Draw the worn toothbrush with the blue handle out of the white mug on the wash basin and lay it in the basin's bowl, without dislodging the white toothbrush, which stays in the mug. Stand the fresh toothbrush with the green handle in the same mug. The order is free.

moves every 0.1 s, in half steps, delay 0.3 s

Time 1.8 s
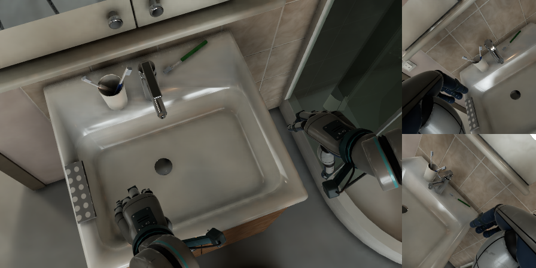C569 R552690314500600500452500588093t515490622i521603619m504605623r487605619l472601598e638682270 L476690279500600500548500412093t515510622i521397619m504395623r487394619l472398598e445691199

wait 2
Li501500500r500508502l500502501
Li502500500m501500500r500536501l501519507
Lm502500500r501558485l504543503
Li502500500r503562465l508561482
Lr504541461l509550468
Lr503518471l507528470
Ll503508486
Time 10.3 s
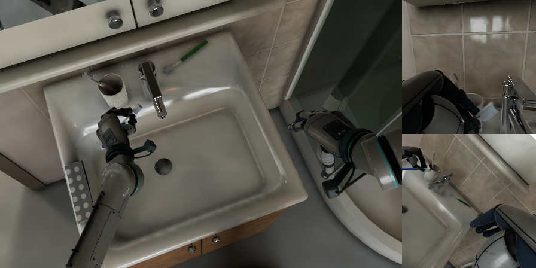C569 R552690314500600500452500588093t515490622i521603619m504605623r487605619l472601598e638682270 L451743355525573563570531436000t515460622i524445621m507445623r492472565l483469556e435713224

L536590493460500527500e540482567
L536592495462500525500e543492570
L531588496469500522500e544498566
L525582497477498516500e538508556
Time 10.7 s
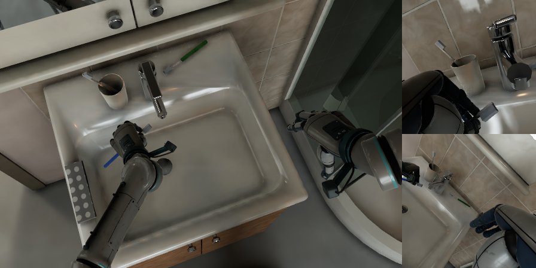C569 R552690314500600500452500588093t515490622i521603619m504605623r487605619l472601598e638682270 L454761351510591540566524429000t515460622i524445621m507445623r492472565l483469556e441707233

L517572497484500511500
L506560499491500506500t501487495i499506498m499511494r500500498
L504548499495500503500
L504538501498500502500
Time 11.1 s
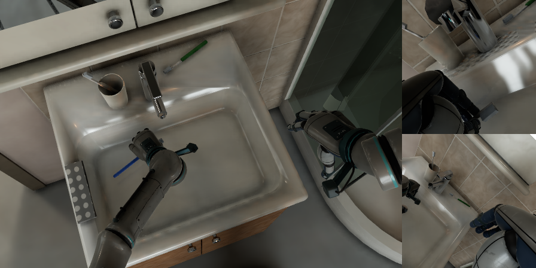C569 R552690314500600500452500588093t515490622i521603619m504605623r487605619l472601598e638682270 L461784349492599513563515424000t515461622i524445621m507445623r492472565l483469556e450707248

L504524501
hold
hold
hold
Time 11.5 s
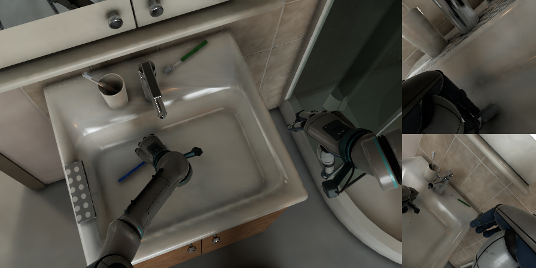C569 R552690314500600500452500588093t515490622i521603619m504605623r487605619l472601598e638682270 L463794348489599508562513423000t516461622i524445621m508446623r492472564l483469556e453711253

hold
Rm500499500
Ri498500500m500485501r500493502l500498501
Ri496500500m500461494r500464501l501481507
Ri495500500m501442477r501441485l504457503
Rm502447465r503437465l509439482 Li499504498m497511494
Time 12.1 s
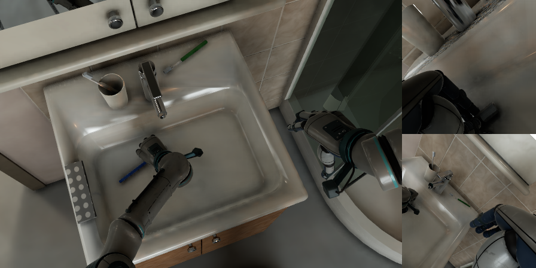C569 R552690314500600500452500588093t515490622i521603619m504605623r487605619l472601598e638682270 L463796348489599508562513423000t516461622i524446621m508446623r492472564l483469556e453711253

Rm502468470r505459461l509450468
Ri499500500r503483470
Rm501497493r501497490l503492483 Li498506498m500509495
Rr500499497l502498494 Lt501488495
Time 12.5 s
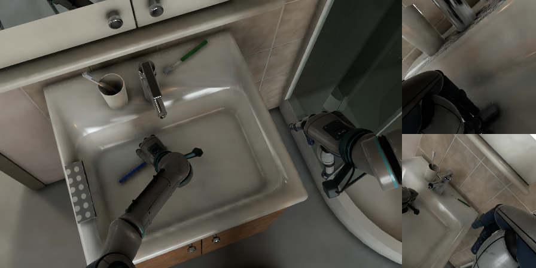C569 R552690314500600500452500588071t515490622i517603619m505549605r488549609l475561603e638682270 L463796348489599508562513423000t516461622i524445621m507446623r492472564l483469556e453711253

R497510518502502498500r500499497e497504514 Lt500494498i499503499m500504498r500500499
R491524545505502497500r500499496l501499498e489512535 Lt499500500i501500500m499500500r500500501
R485538577505504495500r500499498e481516545 L500488498t500502500i501498500m499498500r499500500
R480546600507506493500r500500498 L503468496i501498500r500500499
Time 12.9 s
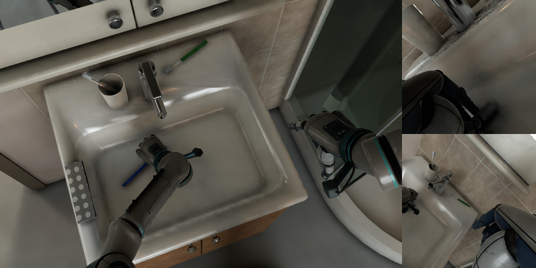C569 R552690314500600500452500588065t515490622i516603619m506537587r491532582l481533573e638682270 L463796348489599508562513423000t516461622i524444621m506447622r492472564l483469556e453711253

R479550608510506492500 L507442493503498496500m500499500r500500499
R481552604512506490500 L511422488510496492500
R483554605512504490500 L513412484519492485500t500514500i501485502m500485501r500500503l500500502
R484554603514504491500 L514414482527486477500t499514500i500484502m500484501r499499506l500501506
